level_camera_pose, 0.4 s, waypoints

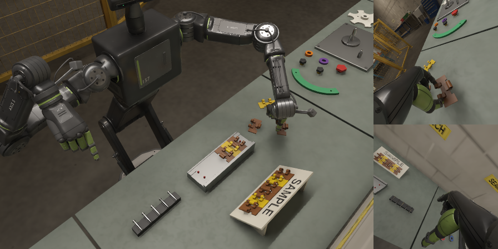R -293 664 519, 0 100 0, 70 0 -72, 72, tips 15 -12 123, 15 106 124, 6 44 75, -10 40 66, -21 39 60. L 350 996 870, 0 100 -1, -17 -1 -99, 21, tips 15 -21 124, 15 -71 125, 7 -43 66, -10 -41 59, -21 -40 53. Base. Camera 1066, -2 75 66, 100 3 0
R427666380500600500570500428072t500500500i500500500m500500500r500500500l500500500 L588749467500600499483499401021t500500500i500500500m500500500r500500500l500500500 B500500500

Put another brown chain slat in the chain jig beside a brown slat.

L575744461500600500445500417007t501485497i502514497m500500498r500499499l500499498
